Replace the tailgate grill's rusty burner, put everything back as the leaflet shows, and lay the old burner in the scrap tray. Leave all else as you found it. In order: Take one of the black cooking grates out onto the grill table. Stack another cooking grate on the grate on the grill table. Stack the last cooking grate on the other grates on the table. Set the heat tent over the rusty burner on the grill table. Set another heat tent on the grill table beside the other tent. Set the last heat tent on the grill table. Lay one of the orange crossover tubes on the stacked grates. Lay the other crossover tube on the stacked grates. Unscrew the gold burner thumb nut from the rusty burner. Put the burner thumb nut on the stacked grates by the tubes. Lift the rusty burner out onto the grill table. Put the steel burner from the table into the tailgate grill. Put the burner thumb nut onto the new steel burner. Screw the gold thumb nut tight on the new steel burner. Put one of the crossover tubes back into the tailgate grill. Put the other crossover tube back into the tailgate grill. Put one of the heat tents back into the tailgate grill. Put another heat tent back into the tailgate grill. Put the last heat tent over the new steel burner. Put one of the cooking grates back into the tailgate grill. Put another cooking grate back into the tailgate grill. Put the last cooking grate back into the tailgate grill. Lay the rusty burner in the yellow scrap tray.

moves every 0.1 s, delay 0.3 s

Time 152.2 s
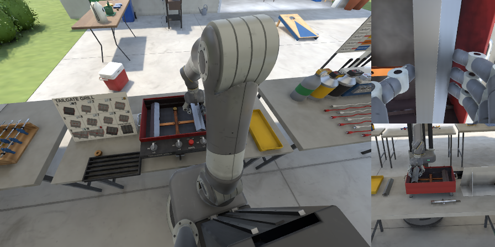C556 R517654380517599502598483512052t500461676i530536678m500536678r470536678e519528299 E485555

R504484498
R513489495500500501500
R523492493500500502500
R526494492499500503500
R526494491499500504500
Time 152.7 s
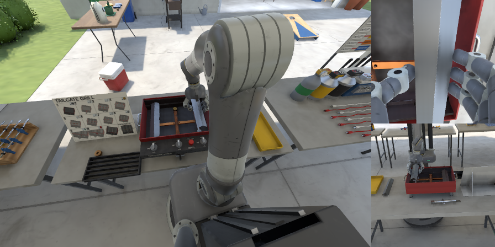C556 R519646380517599502598483512052t500461676i530536678m500536678r470536678e522526294 E485555

R532496487499500504500
R538499482500500503500
R541501480500500503500
R541502480499500503500
R541503481499501503500
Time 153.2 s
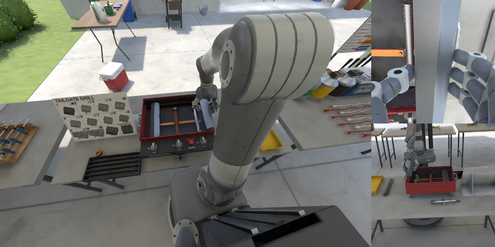C556 R535644374510599502599490512052t500461676i530536678m500536678r470536678e527524287 E485555

R542503482499501504500
R542502482499500503500
R538504483499500503500
R526514487
R515526492
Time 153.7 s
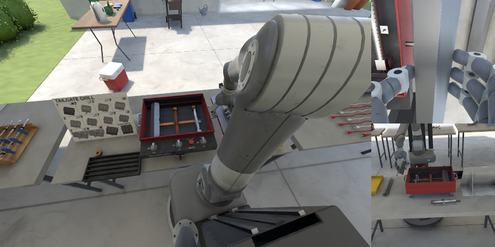C556 R557645363503600501599497512052t500461676i530536678m500536678r470536678e532524282 E485555

R509531495
R507531497
R504533498
R500535500
R499536500
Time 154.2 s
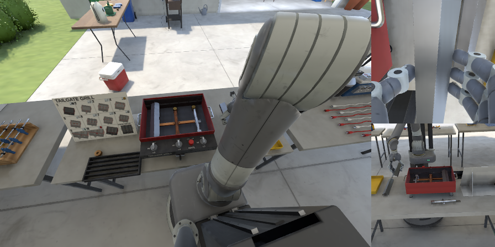C556 R569657357500600500599500512052t500461676i530536678m500536678r470536678e533526292 E485555

R499537499
R500536500
R500534500
R500523500
R499510500
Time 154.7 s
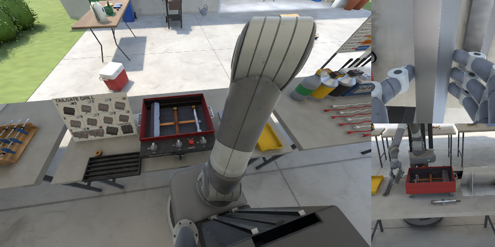C556 R569678357501600500599499512052t500461676i530536678m500536678r470536678e535532309 E485555

R499504500
R499504500
R500505500
R500505500
R500504500501500500500
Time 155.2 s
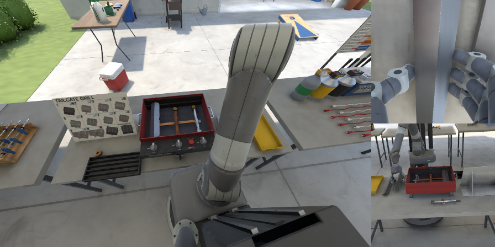C556 R569687357501600500599499512052t500461676i530536678m500536678r470536678e537535315 E485555

R499504500
hold
hold
Rt500511498i500494499m500494499r500494499
R501499500t500504500i500498500m500498500r500498500
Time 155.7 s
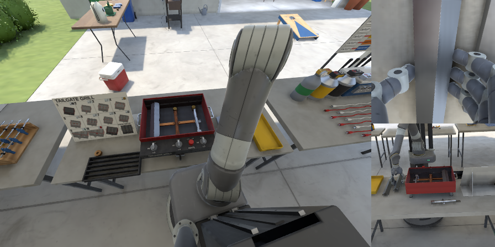C556 R569690357501600501599499512052t500461676i530536678m500536678r470536678e537536317 E485555

Rt500499500i500501500m500501500r500501500
Rt500498500i500502500m500502500r500502500
Rt500497500i500504500m500503500r500504500
Rt500496500i500505500m500505500r500505500
Rt500494500i500506500m500506500r500506500
Rm500505500
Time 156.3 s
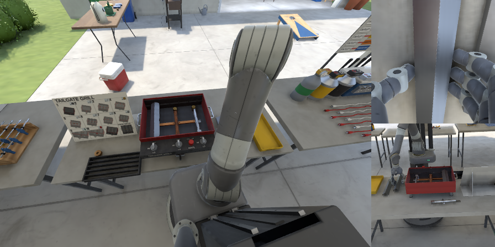C556 R569690357501600501599499512055t500459676i530538678m500538678r470538678e538536316 E485555

hold
hold
hold
hold
hold
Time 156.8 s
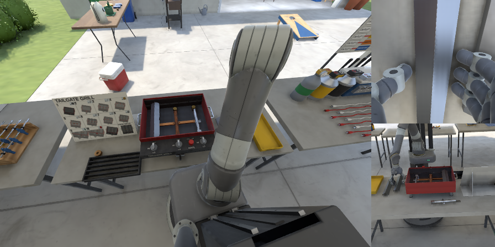C556 R569690357501600501599499512067t500454676i530544678m500544678r470544678e538536316 E485555

R500499500
R500493500
R500487500
R500483500
R500482500t500499500i500501500m500501500r500501500
R500476500
R500470499i500502500m500502500r500502500
R500467500t500499500m500501500
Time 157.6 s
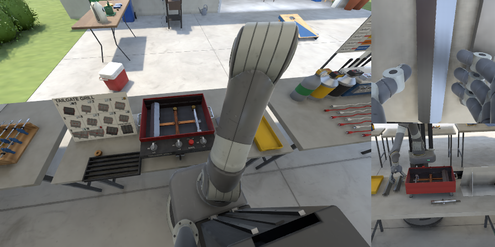C556 R569683357501600501599499512067t500454676i530544678m500544678r470544678e536532310 E485555

R501469500i500501500r500501500
R501481500
hold
hold
hold
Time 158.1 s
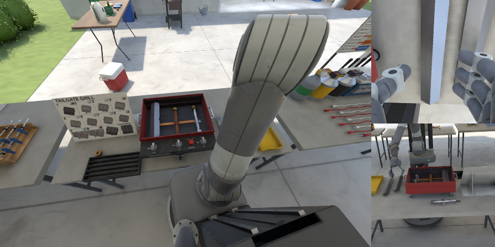C556 R569667357501600501599499512069t500453676i530545678m500545678r470545678e533527298 E485555

R496480502500493500500
R492459504500485501500t500501500m500499500
R490451504500483501500i500499500r500499500
R489455505499483500500
R484471506499483500500
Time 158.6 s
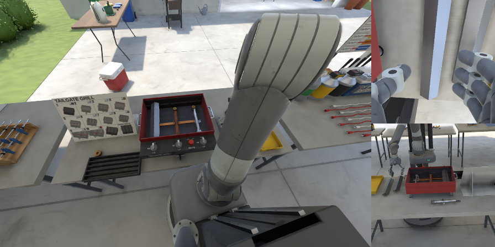C556 R568658358500600501597499523069t500453676i530545678m500545678r470545678e533525290 E485555

R479488505499483500500
R477496505499484500500
R477496504499484501500
R477495504500484501500
R478495504500484500500
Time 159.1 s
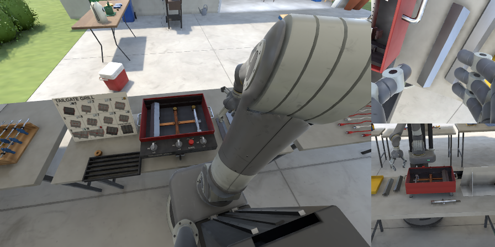C556 R558645360501600501585499552068t500453676i530545678m500545678r470545678e532524281 E485555

R477496504500484500500
R477496504500484501500
R477496504500484501500
R477496505500484500500
R477495505500484500500
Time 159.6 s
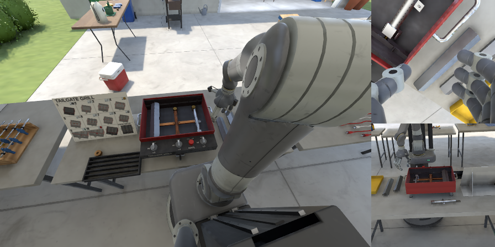C556 R546642363500600500565500576068t500453676i530545678m500544678r470545678e531523279 E485555

R477495504500484500500
R478495504500485500500
R478496504500484501500
R477498503500484501500
R474500502501483501500
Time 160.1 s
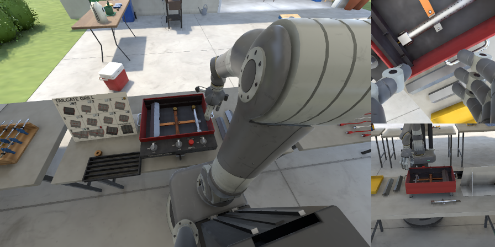C556 R533640365500600501538499592068t500453676i530545678m500544678r470545678e529523279 E485555

R474501501501483501500
R474500501501483500500
R475500502501483500500
R476501502501483501500
R476501502501483501500
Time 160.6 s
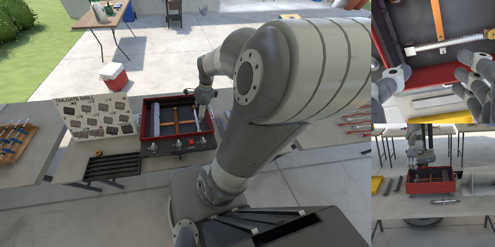C556 R519640367499600501507499600068t500453676i530545678m500544678r470545678e528523279 E485555

R476500501501483501500
R476501501501483501500
R477501502501483501500
R476501503501483501500
R475500503501483501500
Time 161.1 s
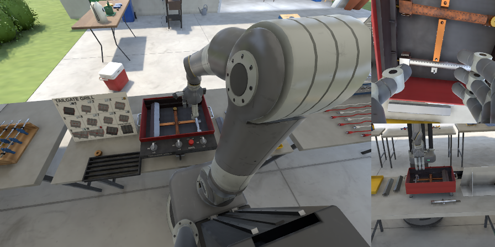C556 R506640368498600503473497596068t500453676i530545678m500544678r470545678e526524281 E485555

R476500502501483501500
R476500501501483501500
R476500502501483501500
R475501502501482501500
R476502502501483501500
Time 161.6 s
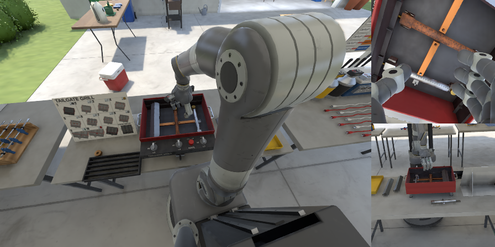C556 R492640369495600503443495582068t500453676i530545678m500544678r470545678e523524285 E485555

R476501502501483501500
R475500502501483501500
R475500502501483501500
R475500502502483501500
R477502502502483501500
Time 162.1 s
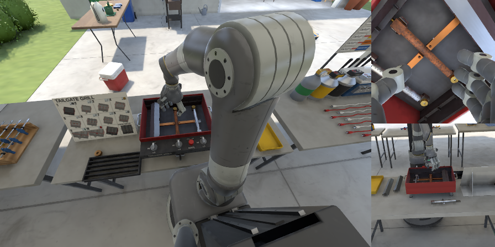C556 R478641371493600503419493558068t500453676i530545678m500544678r470545678e520526289 E485555

R477505502501483502500
R478508501500483502500
R478509501500483503500
R478509501501484504500
R479509501501484503500
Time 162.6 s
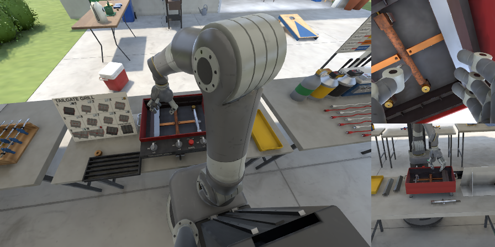C556 R465643372490600502405490528068t500453676i530545678m500544678r470545678e516527295 E485555

R479509500501483503500
R479510501500483504500
R481509501500485503500
R489504501500491502500
R496501500
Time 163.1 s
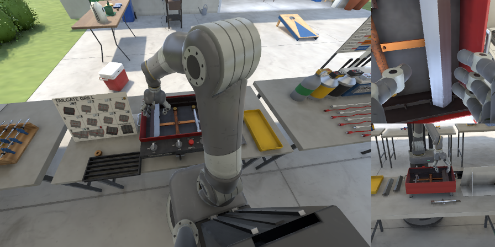C556 R453648372484599498401484496068t500453676i530545678m500544678r470545678e512530303 E485555

hold
hold
R500506499
R501511499
R501513499
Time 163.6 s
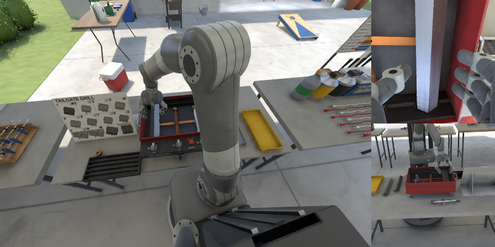C556 R449649373483598497402483488068t500453676i530545678m500544678r470545678e511531305 E485555

R501513499
R500513500
R499512500
R499512500
R500512499
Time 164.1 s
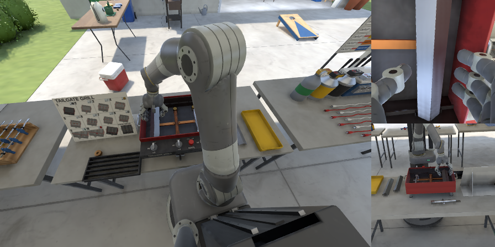C556 R450656372483598497402483488068t500453676i530545678m500544678r470545678e510533308 E485555

R500510500
R500507500
R500507500
R500507500
R500508500
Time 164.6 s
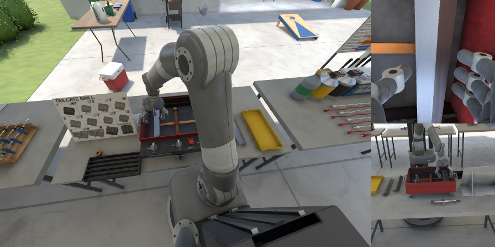C556 R449662372483598497402483488068t500453676i530545678m500544678r470545678e509534310 E485555

R500507500
R500504500
hold
hold
Rt500504500i500496500m500496500r500496500
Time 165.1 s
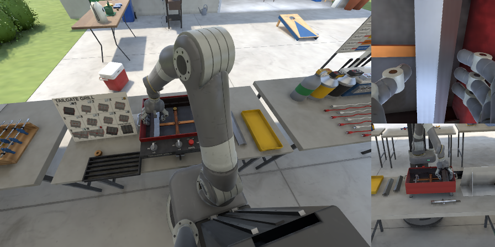C556 R449666372483598497402483488068t500453676i530545678m500544678r470545678e508536312 E485555

Rt500512500i500488500m500488500r500488500
Rt500512500i500488500m500488500r500488500
Rt500503500i500499500m500499500r500499500
Rt500503499i500501499m500500499r500501499
Rt500509498i500498499m500497499r500498499
Rt500514496i500493498m500493498r500493498
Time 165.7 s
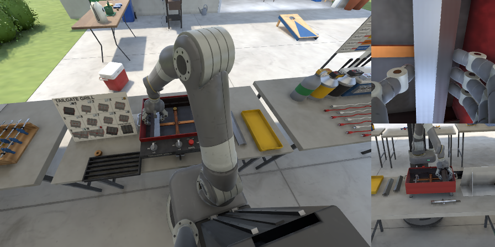C556 R449666372483598497402483488054t500461676i530538678m500538678r470538678e508536312 E485555

hold
Rt500514497i500491499m500491499r500491499
Rm500491499
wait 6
R500498500
R500497500
R500496500
R500496500
R501496500
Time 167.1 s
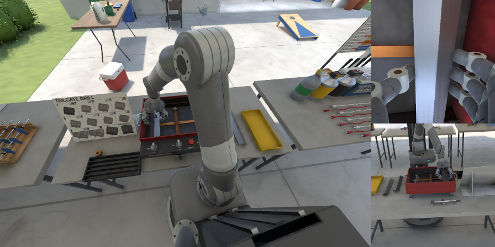C556 R449665372483598497402483488052t500461676i530536678m500536678r470536678e508535312 E485555

R501496500
R500495500
R500494500
R500493500
R500494500
